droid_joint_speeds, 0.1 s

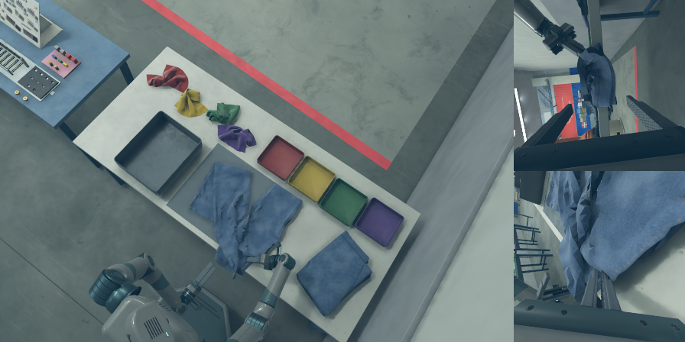R joints 25 9 -16 61 55 -96 -16, 534 -94 822, -28 61 -74, 31 -67 -67, 8. L joints 17 12 -114 66 -67 -98 45, 384 55 793, 100 -5 -3, -3 -6 -100, 128. Torso joints 940. Base. Camera 273 -190 2976, 30 16 -94, 58 -81 5

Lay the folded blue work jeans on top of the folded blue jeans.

[0.00, 0.00, 0.00, -0.02, 0.00, 0.01, -0.01, 0.93, 0.02, -0.22, 0.08, -0.37, 0.20, -0.03, -0.02, 0.00, 0.004, 0.000, 0.000, 0.00]
